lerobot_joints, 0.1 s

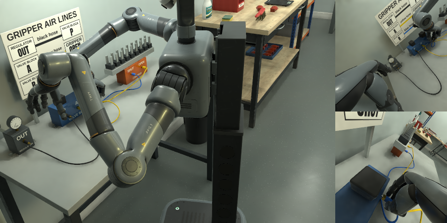R joints 90 51 -99 84 -88 91 -15, 537 -164 910, 14 16 -98, -39 -90 -20, 11, tips 16 30 124, 25 59 125, 6 56 126, -13 41 67. L joints 15 62 21 136 80 -99 18, 456 299 1138, 0 0 -100, -91 42 0, 96, tips 17 13 122, 29 -106 123, 6 -107 125, -18 -107 121. Torso joints 653. Base. Camera -122 1115 1687, 19 -83 -53, -98 -19 -6
{"right_j1.pos": 90.0, "right_j2.pos": 50.7, "right_j3.pos": -98.9, "right_j4.pos": 84.4, "right_j5.pos": -88.4, "right_j6.pos": 91.3, "right_j7.pos": -15.2, "right_grip.pos": 11, "right_thumb_x.pos": 16.4, "right_thumb_y.pos": 29.9, "right_thumb_z.pos": 123.6, "right_index_x.pos": 24.5, "right_index_y.pos": 58.7, "right_index_z.pos": 125.1, "right_middle_x.pos": 5.6, "right_middle_y.pos": 56.0, "right_middle_z.pos": 126.0, "right_ring_x.pos": -13.1, "right_ring_y.pos": 40.6, "right_ring_z.pos": 66.9, "left_j1.pos": 14.5, "left_j2.pos": 62.1, "left_j3.pos": 20.8, "left_j4.pos": 135.5, "left_j5.pos": 79.9, "left_j6.pos": -99.3, "left_j7.pos": 18.2, "left_grip.pos": 100, "left_thumb_x.pos": 16.8, "left_thumb_y.pos": 12.6, "left_thumb_z.pos": 122.0, "left_index_x.pos": 29.1, "left_index_y.pos": -106.0, "left_index_z.pos": 123.5, "left_middle_x.pos": 5.6, "left_middle_y.pos": -106.9, "left_middle_z.pos": 124.6, "left_ring_x.pos": -18.0, "left_ring_y.pos": -107.0, "left_ring_z.pos": 121.0, "t1.pos": 653.0, "forward.pos": 0.0, "left.pos": 0.0, "turn_left.pos": 0.0}

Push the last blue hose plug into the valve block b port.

{"right_j1.pos": 89.8, "right_j2.pos": 50.1, "right_j3.pos": -98.9, "right_j4.pos": 81.9, "right_j5.pos": -88.6, "right_j6.pos": 91.1, "right_j7.pos": -16.9, "right_grip.pos": 0, "right_thumb_x.pos": 19.3, "right_thumb_y.pos": 55.6, "right_thumb_z.pos": 114.6, "right_index_x.pos": 23.5, "right_index_y.pos": 44.4, "right_index_z.pos": 120.0, "right_middle_x.pos": 5.6, "right_middle_y.pos": 44.8, "right_middle_z.pos": 119.0, "right_ring_x.pos": -13.1, "right_ring_y.pos": 40.6, "right_ring_z.pos": 63.9, "left_j1.pos": 14.7, "left_j2.pos": 62.2, "left_j3.pos": 20.4, "left_j4.pos": 135.3, "left_j5.pos": 79.8, "left_j6.pos": -99.1, "left_j7.pos": 18.1, "left_grip.pos": 100, "left_thumb_x.pos": 16.8, "left_thumb_y.pos": 12.6, "left_thumb_z.pos": 122.0, "left_index_x.pos": 29.1, "left_index_y.pos": -106.0, "left_index_z.pos": 123.5, "left_middle_x.pos": 5.6, "left_middle_y.pos": -106.9, "left_middle_z.pos": 124.6, "left_ring_x.pos": -18.0, "left_ring_y.pos": -107.0, "left_ring_z.pos": 121.0, "t1.pos": 652.9, "forward.pos": 0.1, "left.pos": 0.0, "turn_left.pos": 0.0}
